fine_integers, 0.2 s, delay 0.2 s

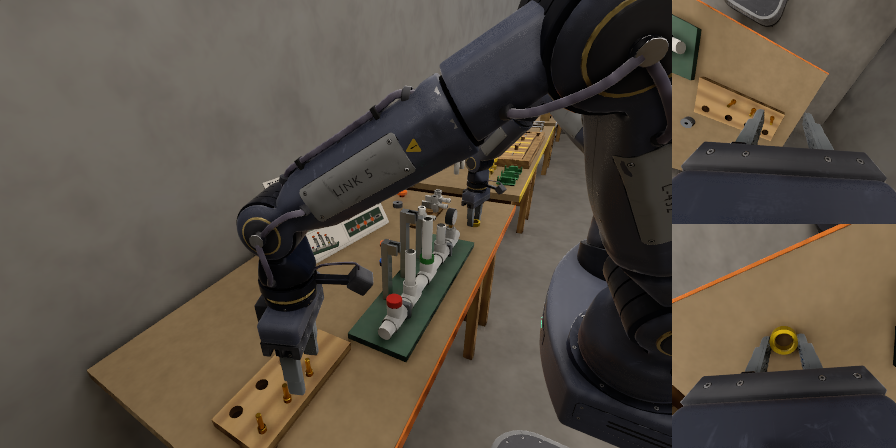R 447 -541 16, 0 0 -100, 26 97 0, 38. L 440 420 241, 0 0 -100, -36 93 0, 55. Base. Camera 182 667 628, 53 -72 -45, -83 -55 -9
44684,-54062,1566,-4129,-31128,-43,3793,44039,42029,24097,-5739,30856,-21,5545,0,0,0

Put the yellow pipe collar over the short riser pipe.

44800,-51882,8932,-3993,-31169,-20,2737,44039,42026,24100,-5739,30856,-22,5545,-2,2,-1
